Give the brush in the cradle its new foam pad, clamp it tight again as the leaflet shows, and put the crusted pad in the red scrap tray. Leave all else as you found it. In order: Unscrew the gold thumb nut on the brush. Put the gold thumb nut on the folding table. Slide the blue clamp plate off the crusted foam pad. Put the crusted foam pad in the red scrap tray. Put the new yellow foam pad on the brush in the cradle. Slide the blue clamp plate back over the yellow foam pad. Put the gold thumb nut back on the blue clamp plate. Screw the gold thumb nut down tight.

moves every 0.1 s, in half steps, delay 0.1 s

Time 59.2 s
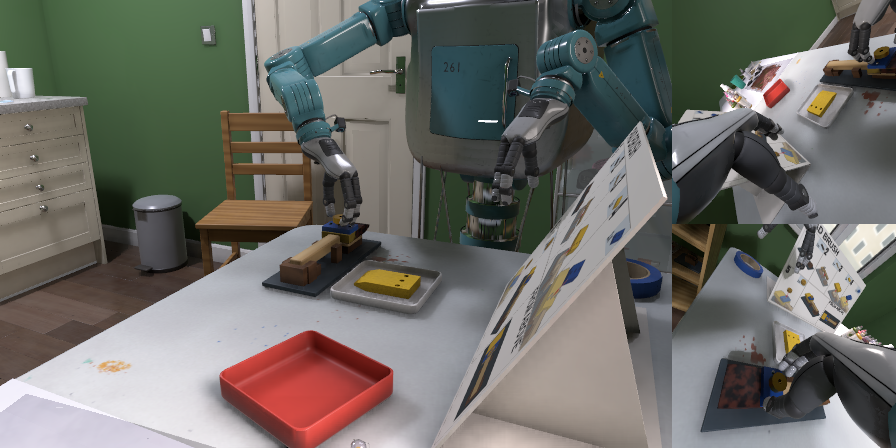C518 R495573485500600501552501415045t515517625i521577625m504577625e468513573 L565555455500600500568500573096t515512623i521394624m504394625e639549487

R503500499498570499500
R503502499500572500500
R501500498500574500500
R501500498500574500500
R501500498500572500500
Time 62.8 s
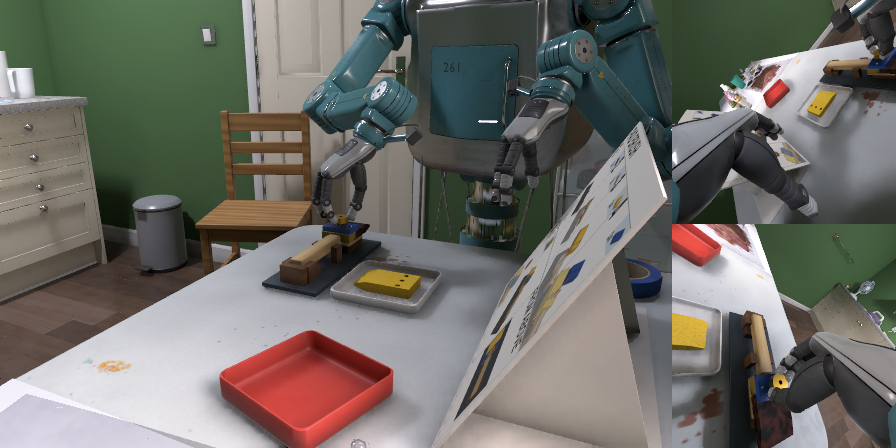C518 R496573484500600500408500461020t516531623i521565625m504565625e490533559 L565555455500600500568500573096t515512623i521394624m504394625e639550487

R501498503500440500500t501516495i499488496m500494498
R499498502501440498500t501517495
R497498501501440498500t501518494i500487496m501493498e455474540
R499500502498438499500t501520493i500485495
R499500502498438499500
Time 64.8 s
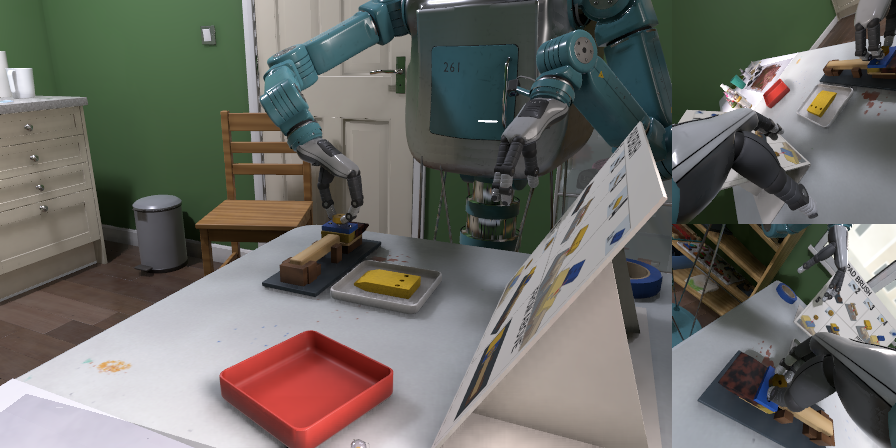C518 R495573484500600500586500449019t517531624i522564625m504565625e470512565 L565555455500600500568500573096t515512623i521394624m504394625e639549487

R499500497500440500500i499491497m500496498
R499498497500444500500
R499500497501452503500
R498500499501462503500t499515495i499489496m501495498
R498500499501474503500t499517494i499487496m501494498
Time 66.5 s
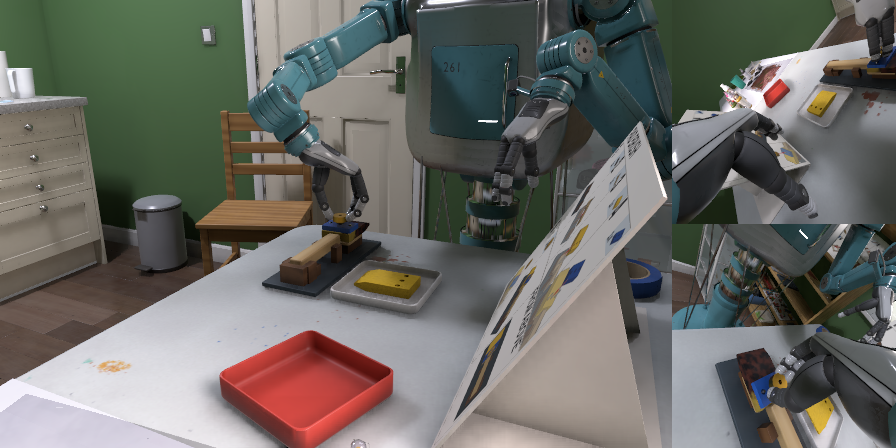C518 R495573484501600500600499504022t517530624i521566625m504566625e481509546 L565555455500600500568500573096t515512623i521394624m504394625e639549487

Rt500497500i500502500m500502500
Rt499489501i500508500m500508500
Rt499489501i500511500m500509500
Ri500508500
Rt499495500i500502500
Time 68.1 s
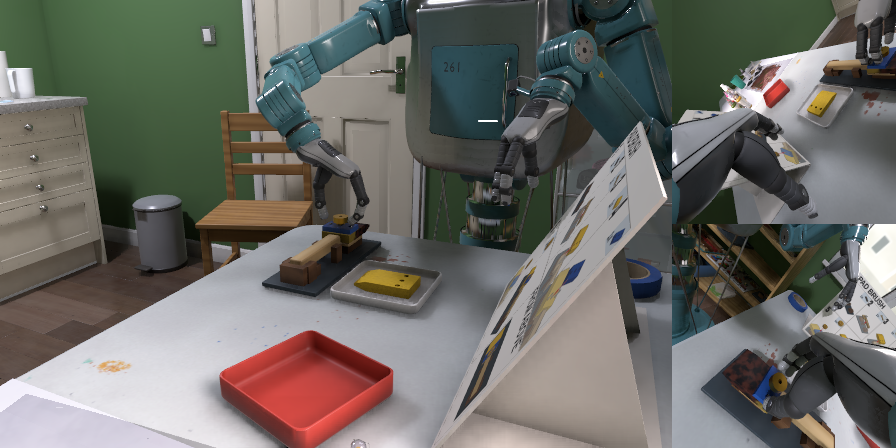C518 R495573484499600500590501457045t515517624i521577625m504577625e471512562 L565555455500600500568500573096t515512623i521394624m504394625e639549487

R502502501499572497500
R501500503501572498500
R504500502501572498500
R504500500498570499500
R504500500500570500500
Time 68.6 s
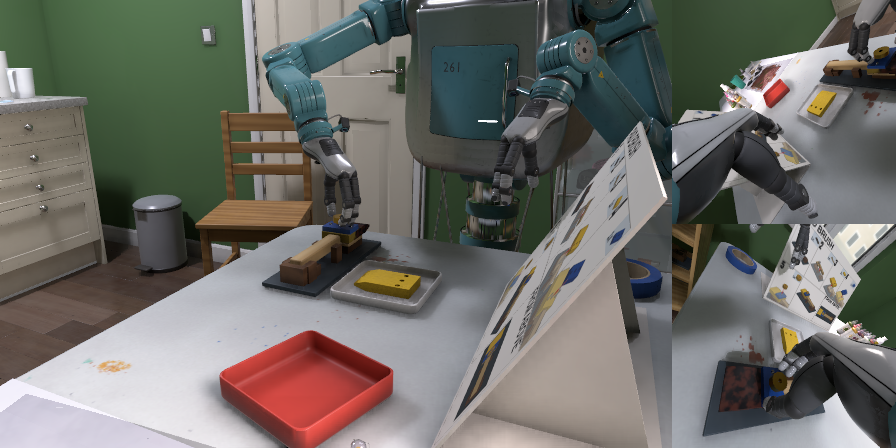C518 R495573485500600501541501409045t515517624i521577625m504577625e466511574 L565555455500600500568500573096t515512623i521394624m504394625e639549487

R500500500500572500500
R501500498498574499500
R501500498497574501500
R502500496499572502500
R499500497502572501500
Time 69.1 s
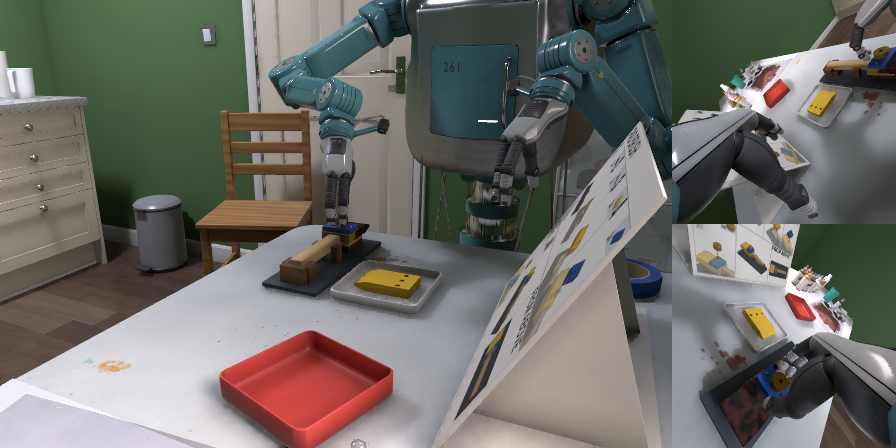C518 R496573485500600500478500402045t515517624i521577625m504577625e471520575 L565555455500600500568500573096t515512623i521394624m504394625e639549487

R501500498502572501500
R501502498500572500500e540526456
R502502496500572500500
R499502497502572501500
R501502498502570501500
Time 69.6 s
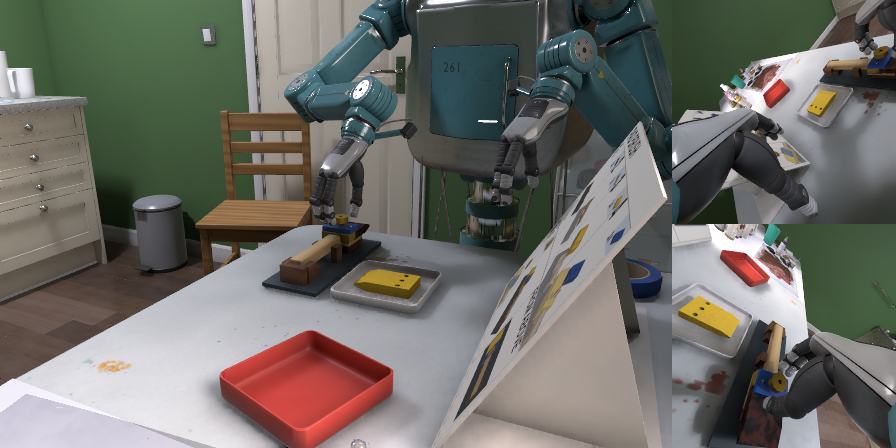C518 R496573484501600499424500435045t515517624i521577625m504577625e481528566 L565555455500600500568500573096t515512623i521394624m504394625e639550487

R501502498502566501500
R501500498502560501500e543506453
R503500499502550501500
R501500498501536503500
R500500500501522503500
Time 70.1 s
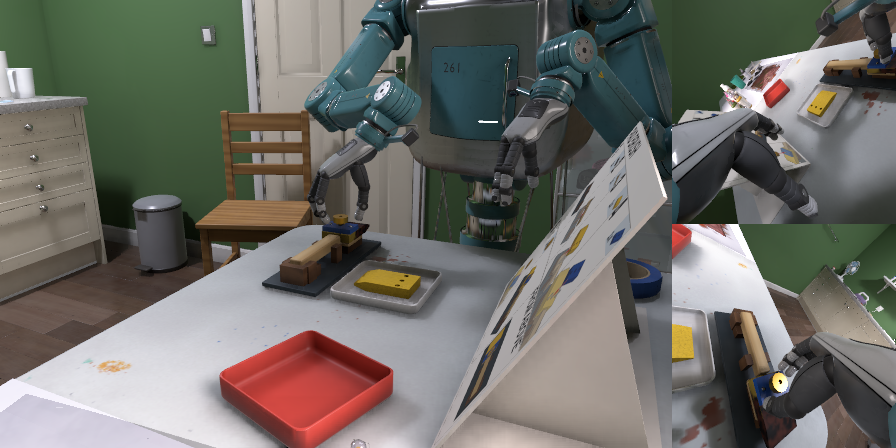C518 R496573483501600500401501486045t515517624i521577625m504577625e492531554 L565555455500600500568500573096t515512623i521394624m504394625e638550487

hold
R500500500500502500500
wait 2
Rt500507500i500494500m500494500
Rt500512500i500489500m500489500
Rt500513500i500488500m500488500
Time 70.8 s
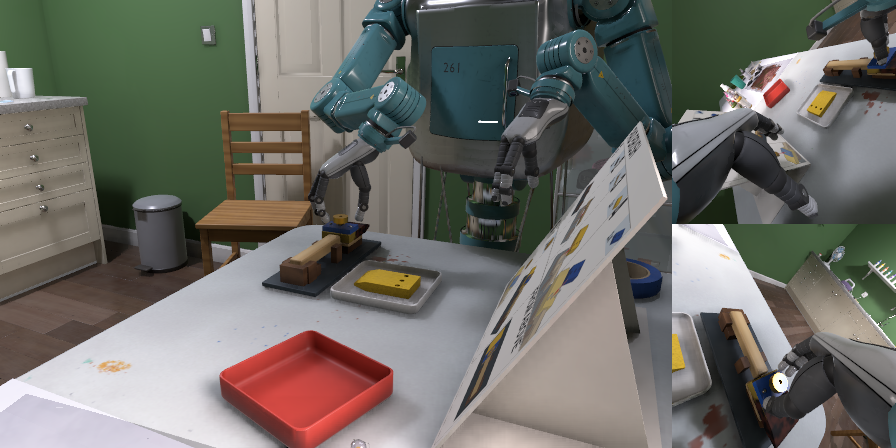C518 R496573483500600500400500496045t515517624i521577625m504577625e495531552 L565555455500600500568500573096t515512623i521394624m504394625e638550487

Rt500504499i500497499m500499499
Rt501510497i500494498m501498499
Rt501516495i500490497m501496498
R500500500500496500500t501512497i500492498m500496499
R500500500500488500500i500492498m500497499
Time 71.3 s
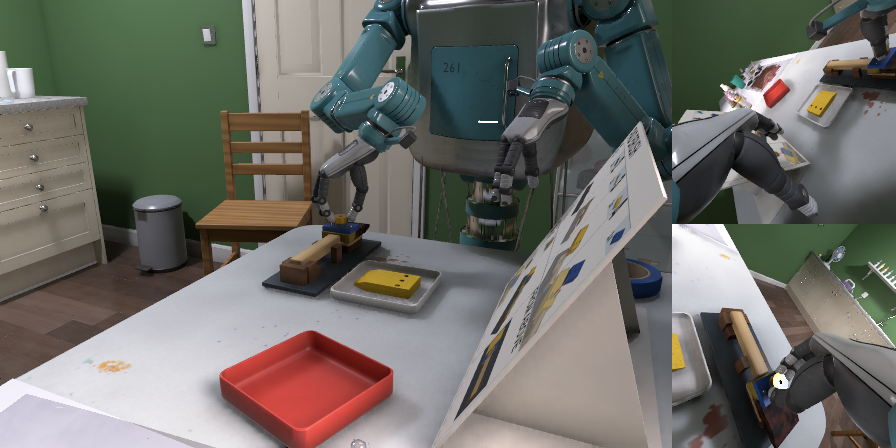C518 R496573483500600500400500496020t516531623i521566625m504566624e495531552 L565555455500600500568500573096t515512623i521394624m504394625e638550487

R502500501500476500500t501512497i499491498m500496499
R502500501500464500500
R499500502500452500500i499490497
R499500502501444498500t501513496i500489497m500495499e454488539
R499500502501440498500t501515496
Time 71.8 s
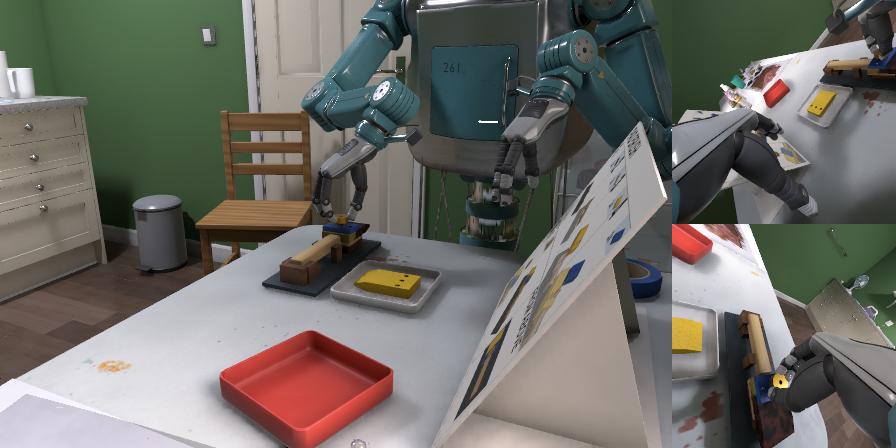C518 R496573484499600500406499466020t516531624i521565625m504566624e490531557 L565555455500600500568500573096t515512623i521394624m504394625e639550487

R499500502500440500500t501517494i500487496m500494498
R499500502500440500500t501519494i499486496m500494498
R499498502501440498500t501520493m500493498
R499498502499438497500t501521493i499485496e458472539
R499500502498438499500
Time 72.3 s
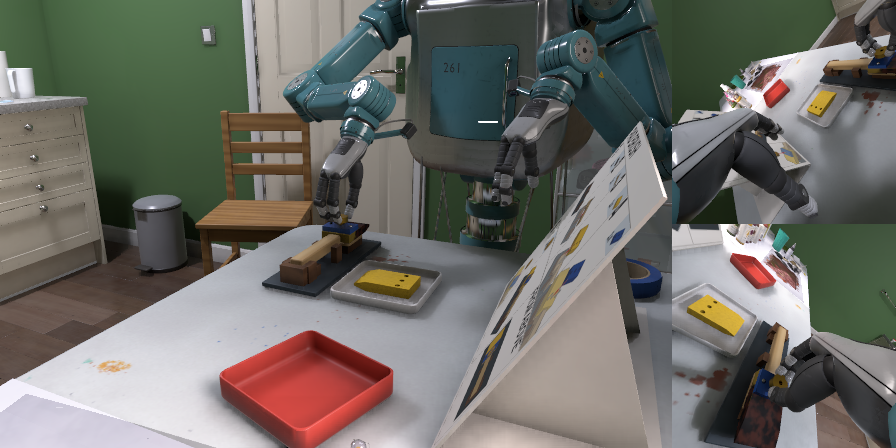C518 R496573484500600501437500422019t516531624i521564625m504565625e479527568 L565555455500600500568500573096t515512623i521394624m504394625e639550487

R498500504500440500500
R497500501501440498500t501518494i500488496m501494498
R497500501501440498500t500516495i500489496m501495498
R497500501501440498500t500514496i499490497
R499500502500438500500t500513496i499491497e476460505
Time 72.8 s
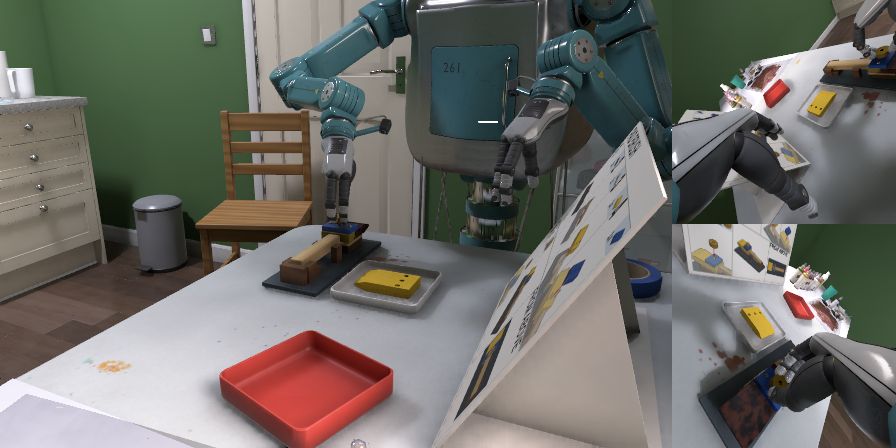C518 R496573485500600500487500401019t515531624i522564625m504565625e470519575 L565555455500600500568500573096t515512623i521394624m504394625e639550487

R497500501500438500500m500496498
R497500501500440500500
R497498501501440498500
R496498498500438500500t501515496i499490497m500495499
R496498498500438500500t501517494i499488496m500494498
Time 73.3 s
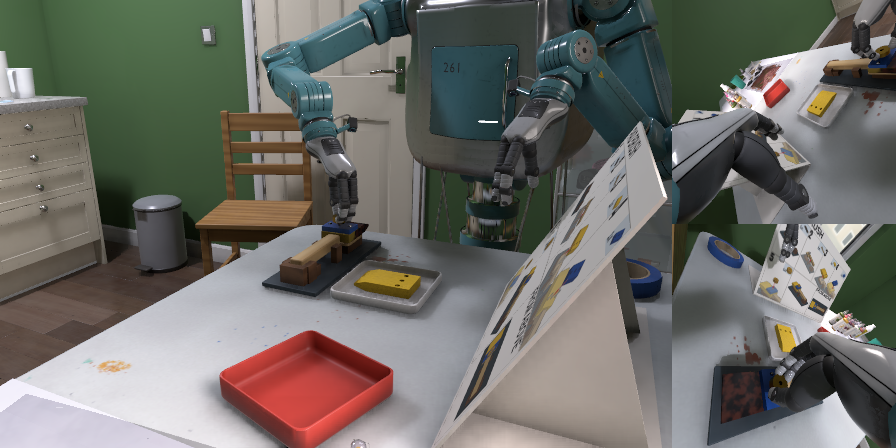C518 R495573485500600500541500409019t515531624i521564625m504565625e466510574 L565555455500600500568500573096t515512623i521394624m504394625e639550487

R498500499500438500500
R498500499500438500500
R498498499500438500500t501516495
R498498499500438500500m501495498
R498498499502438501500
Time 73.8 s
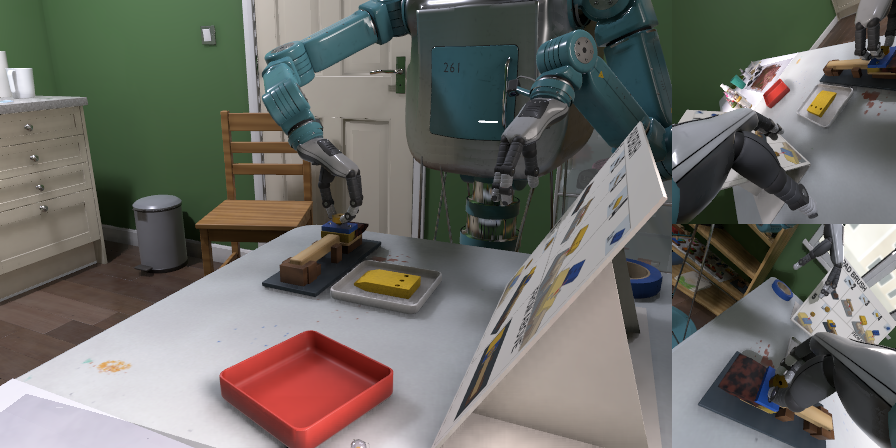C518 R495573485500600499583500444019t516531624i521564625m504565625e469510566 L565555455500600500568500573096t515512623i521394624m504394625e639550487

R498498499502438501500
R499498497502442501500
R501498498500448500500
R501498498499456502500
R499500497501466503500
